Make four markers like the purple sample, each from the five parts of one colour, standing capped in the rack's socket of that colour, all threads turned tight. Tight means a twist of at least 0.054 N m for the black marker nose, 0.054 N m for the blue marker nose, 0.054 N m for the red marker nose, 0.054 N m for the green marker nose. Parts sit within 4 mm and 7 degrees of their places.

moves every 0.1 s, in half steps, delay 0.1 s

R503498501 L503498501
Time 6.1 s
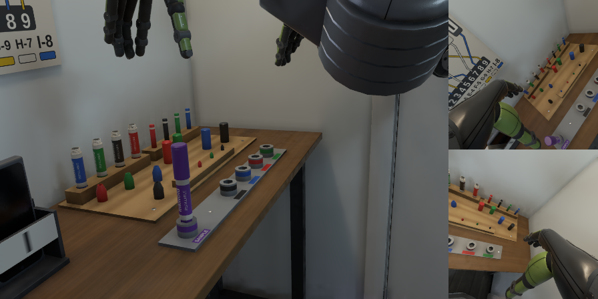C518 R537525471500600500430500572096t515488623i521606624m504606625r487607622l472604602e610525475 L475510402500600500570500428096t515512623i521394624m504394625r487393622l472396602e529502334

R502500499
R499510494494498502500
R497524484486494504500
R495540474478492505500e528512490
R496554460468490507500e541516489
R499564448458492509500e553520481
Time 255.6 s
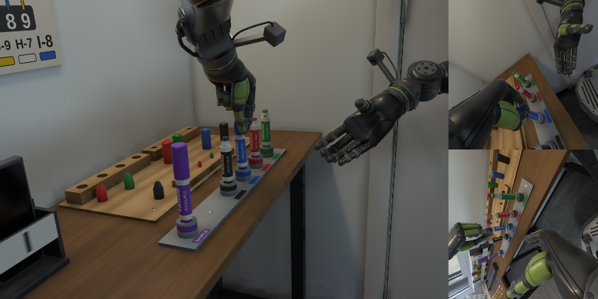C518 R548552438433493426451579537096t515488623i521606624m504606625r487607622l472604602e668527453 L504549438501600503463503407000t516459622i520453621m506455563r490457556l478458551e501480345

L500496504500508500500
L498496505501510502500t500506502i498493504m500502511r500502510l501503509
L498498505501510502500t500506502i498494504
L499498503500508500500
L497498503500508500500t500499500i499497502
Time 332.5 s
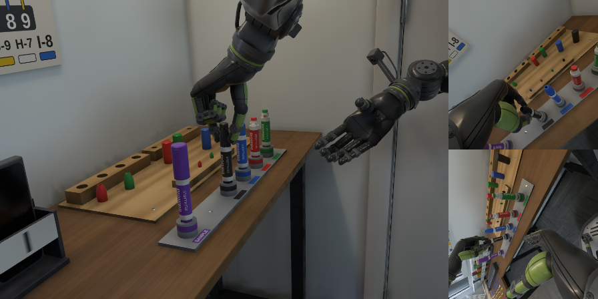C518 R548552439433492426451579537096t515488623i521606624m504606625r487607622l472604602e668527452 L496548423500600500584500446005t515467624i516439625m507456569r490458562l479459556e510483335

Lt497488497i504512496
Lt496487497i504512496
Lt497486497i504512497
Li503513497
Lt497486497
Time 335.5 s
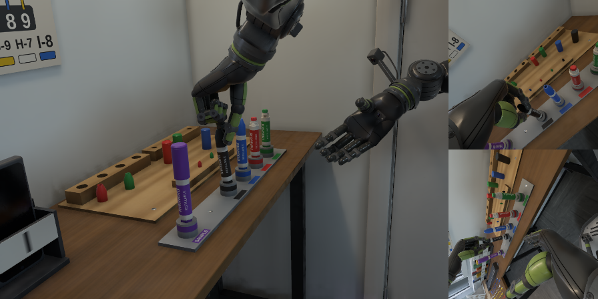C518 R549552438433492426451579537096t515488623i521606624m504606625r487607622l472604602e668527452 L496548423500600500584500446000t504462624i527446623m507456569r490458562l479459556e510483335

Lt508508500i492492501
Lt512506500i489495500
Lt499499500i501501500
Lt501500500i499500500m500501503r500501501l500500501
Lt503501500i496499500m499501505r500502504l500502503
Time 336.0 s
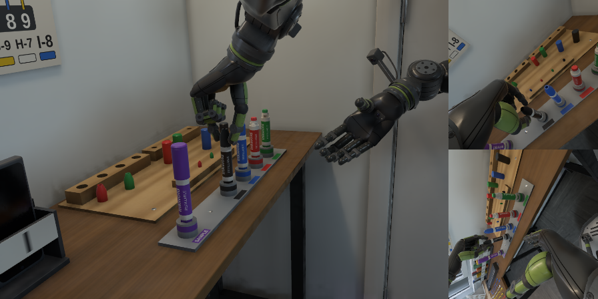C518 R548552439433492426451579537096t515488623i521606624m504606625r487607622l472604602e668527452 L496548423500600500584500446008t509469624i522437625m507456570r490459562l479459556e510483335

hold
Lt504504500i496497500r500500502l500501503
L501500502r500500501
Li499498500
L501500502
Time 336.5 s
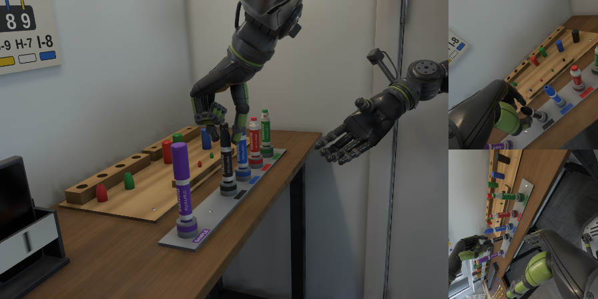C518 R548552439433492426451579537096t515488623i521606624m504606625r487607622l472604602e668527452 L496549423500600500584500446014t515473624i515433625m506457574r490460566l479461560e510483335

L501500502
hold
L501500502
hold
L501500502
L501500502
hold
L503500501
L503502501
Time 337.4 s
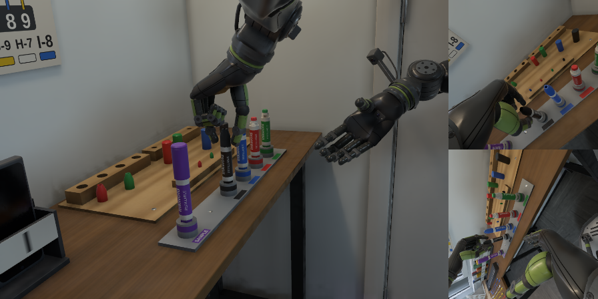C518 R548552439433492426451579537096t515488623i521606624m504606625r487607622l472604602e668527452 L495549423500600500584500446014t515473624i515433625m506457574r490460566l479461560e510484335

hold
L501500502
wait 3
L501496502
L501494502
L501494502
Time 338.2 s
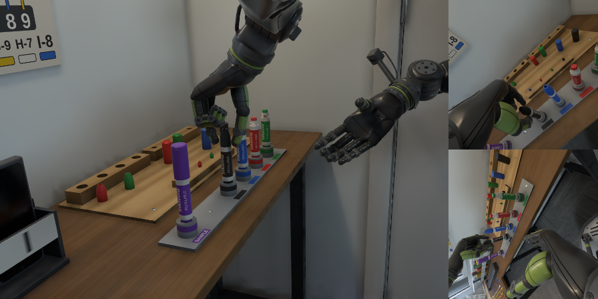C518 R548552439433492426451579537096t515488623i521606624m504606625r487607622l472604602e668527452 L496549423500600500584500446014t515473624i515433625m506457574r490460566l479461560e510484335

L501494502
hold
L501496502
hold
hold
hold
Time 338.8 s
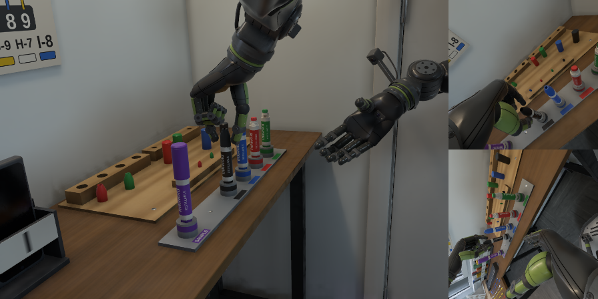C518 R548552439433492426451579537096t515488623i521606624m504606625r487607622l472604602e668527452 L495549423500600500584500446014t515473624i515433625m506457574r490460566l479461560e510484335

Lt500495500i500504500
hold
Lt500495500i500504500
Lt500496500i500504500
Lt500496500i500504500
Lt500500499i500501500
Lt500496498i500505498r500500499l500500499
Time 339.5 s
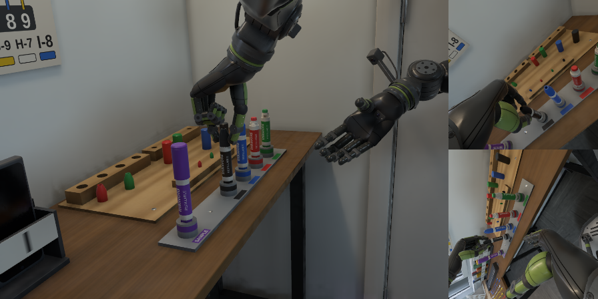C518 R548552439433492426451579537096t515488623i521606624m504606625r487607622l472604602e668527452 L495549423500600500584500446006t515468625i515437626m506457574r490460566l479461560e510484335

Lt501491497i502509497m500500497r500500497l500500497
Lt501487496i502512496l501500497
Lt501488497m500500497r500500497
Lm500500497r500500497l501499498
Lm500500497l500500498
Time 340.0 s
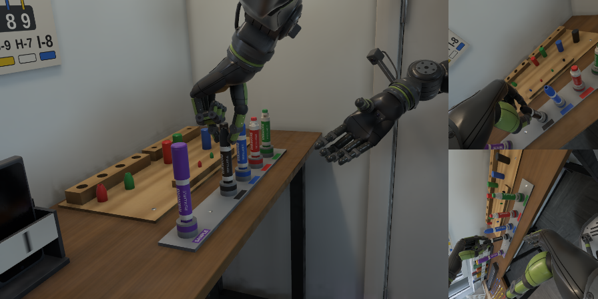C518 R548552439433492426451579537096t515488623i521606624m504606625r487607622l472604602e668527452 L495549423500600500584500446005t515467624i516439625m506456571r490460563l479461557e510484335

Lm500500497r500500497l500500498
Lm500500497r500499497l500500498
hold
Lm500500497r500499497l500499498
hold
Lm500500497r500499498l500499498
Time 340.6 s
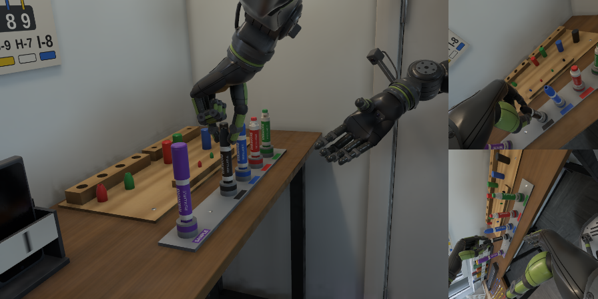C518 R548552439433492426451579537096t515488623i521606624m504606625r487607622l472604602e668527452 L496549423500600500584500446005t515467624i516439625m506456566r490459558l479460553e510484335

hold
hold
Lm500499499r500499499l500499499
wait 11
R501498502 Lt501494499i501505499
Lt500501500i500501500
Lt500502500i500498500
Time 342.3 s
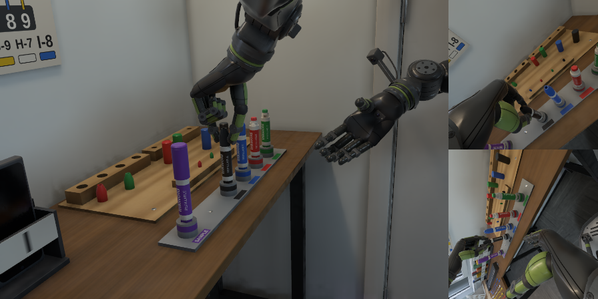C518 R548552439433492426451579537096t515488623i521606624m504606625r487607622l472604602e668527452 L496549423500600500584500446006t515467624i516438625m506455562r490458556l478458551e510484335

Lt500504500i500497500
Li500497500
hold
Lt500502500m500501505r500500503l500502504
Lt500502500i500499500m500501506r500501503l500501503
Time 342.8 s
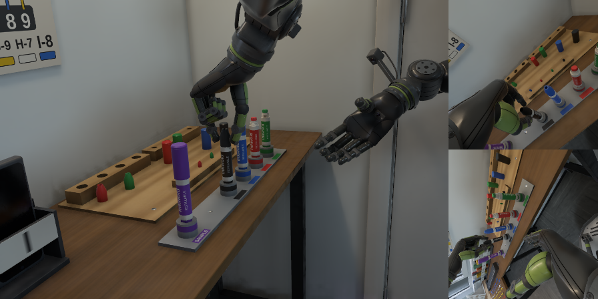C518 R548552439433492426451579537096t515488623i521606624m504606625r487607622l472604602e668527452 L495549423500600500584500446012t515471624i516435625m506456563r490458556l478459551e510484335

Lm500500506r500502507l501502506
Li499499500m500500504r500500504l501501503
Lm500499504r500501503l500500503
Lm500500502r500500502l500500502
Lm500500502l500501502
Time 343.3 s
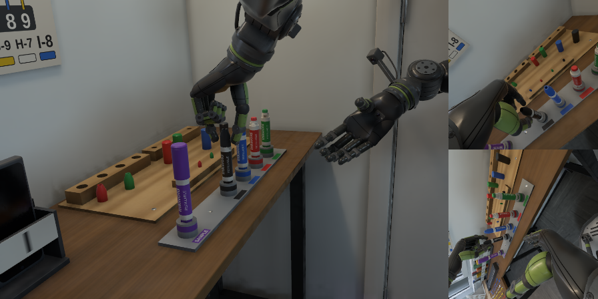C518 R548552439433492426451579537096t515488623i521606624m504606625r487607622l472604602e668527452 L495549423500600500584500446014t515473624i515433625m506456571r490459563l478460557e510484335

Lm500500502r500500502l501501502
Lm500500502r500500502
Lm500500502
hold
Lr500500501
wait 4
L501494502
hold
hold
